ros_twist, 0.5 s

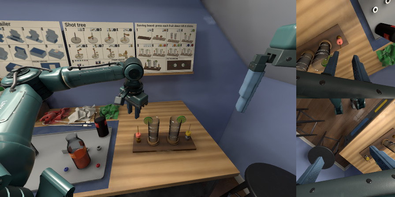R 337 -101 406, 0 0 -100, 0 100 0, 110. L 439 270 220, 13 15 -98, 21 96 18, 33. Base. Head 26 29. Camera 111 40 511, 79 38 -48, 43 -90 0

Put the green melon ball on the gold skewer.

right_twist: {linear: {x: 0.000, y: 0.000, z: 0.000}, angular: {x: 0.00, y: 0.00, z: 0.00}}
right_gripper: {position: 0.110}
left_twist: {linear: {x: -0.080, y: 0.124, z: 0.002}, angular: {x: -0.14, y: -0.13, z: 0.71}}
left_gripper: {position: 0.033}
cmd_vel: {linear: {x: 0.000, y: 0.000}, angular: {z: 0.000}}
head: {pan: 0.00, tilt: 0.00}
